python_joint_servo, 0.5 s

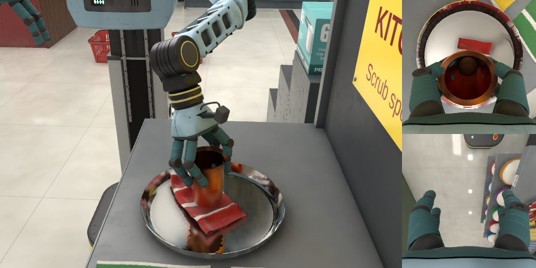R joints 144 38 -130 110 -52 78 143, 423 -160 260, 0 0 -100, 0 100 0, 112, tips 19 -66 131, 19 66 131, -19 66 131, -19 -66 131. L joints 86 27 -97 54 -109 76 -11, 664 290 80, 25 28 -93, 75 -67 0, 44, tips 19 29 131, 19 -31 131, -19 -37 131, -19 35 131. Torso joints 716. Camera 1264 315 507, -87 -5 -50, -6 100 0
right.servo_j([2.512, 0.660, -2.264, 1.919, -0.909, 1.356, 2.496])
right.gripper.move(0.112)
right.move_thumb(0.019, -0.066, 0.131)
right.move_index(0.019, 0.066, 0.131)
right.move_middle(-0.019, 0.066, 0.131)
right.move_ring(-0.019, -0.066, 0.131)
left.servo_j([1.504, 0.475, -1.696, 0.937, -1.908, 1.323, -0.190])
left.gripper.move(0.044)
left.move_thumb(0.019, 0.029, 0.131)
left.move_index(0.019, -0.031, 0.131)
left.move_middle(-0.019, -0.037, 0.131)
left.move_ring(-0.019, 0.035, 0.131)
torso.move(0.716)

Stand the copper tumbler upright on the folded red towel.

right.servo_j([2.510, 0.659, -2.264, 1.916, -0.909, 1.356, 2.495])
left.servo_j([1.490, 0.469, -1.699, 0.925, -1.913, 1.306, -0.188])
left.gripper.move(0.047)
left.move_thumb(0.019, 0.032, 0.131)
left.move_index(0.019, -0.033, 0.131)
left.move_middle(-0.019, -0.039, 0.131)
left.move_ring(-0.019, 0.037, 0.131)
